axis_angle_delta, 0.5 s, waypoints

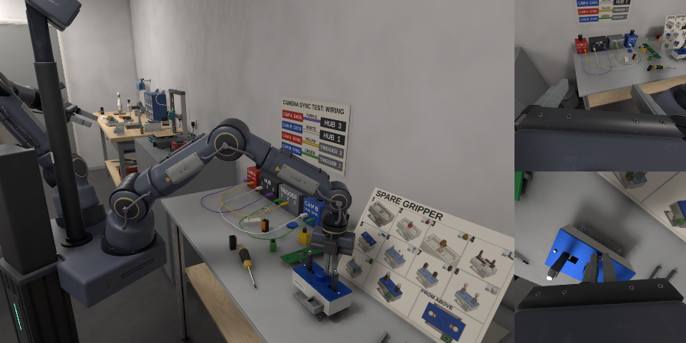R 317 -700 953, -1 1 -100, 23 -97 -1, 8. L 250 340 1284, 69 -58 -43, -66 -75 -5, 110. Base. Camera -452 -1004 1497, 77 56 -30, 59 -81 0

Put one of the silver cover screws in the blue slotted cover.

right position: 0.1 0.0 0.0; rotation: -0.01 0.00 -1.00 48.2; gripper: 0.0
left position: 0.0 0.0 0.0
base: 0.0 0.0 0.0
